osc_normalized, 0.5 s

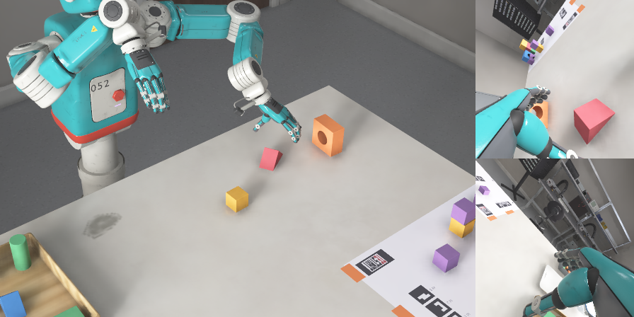R 417 -80 350, 14 2 -99, 98 -14 13, 63, tips 10 -8 81, 14 69 82, 3 70 83, -8 70 80, -19 69 68. L 351 271 69, -1 3 -100, -88 -47 0, 63, tips 10 18 75, 14 -80 76, 2 -80 77, -8 -80 74, -19 -77 61. Camera 1430 -700 1143, -61 49 -62, 62 79 1

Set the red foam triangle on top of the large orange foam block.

[0.002, 0.000, -0.001, 0.000, 0.000, 0.000, -1.00, 0.000, 0.000, 0.000, 0.000, 0.000, 0.000, 0.000, 0.000, 0.000, 0.000, 0.000, 0.000, 0.000, 0.000, 0.000, -0.010, -0.043, -0.044, -0.036, -0.021, 0.019, -1.00, 0.000, -0.012, 0.003, 0.000, 0.019, 0.013, 0.000, 0.019, 0.012, 0.000, 0.023, 0.016, 0.005, 0.022, 0.012]
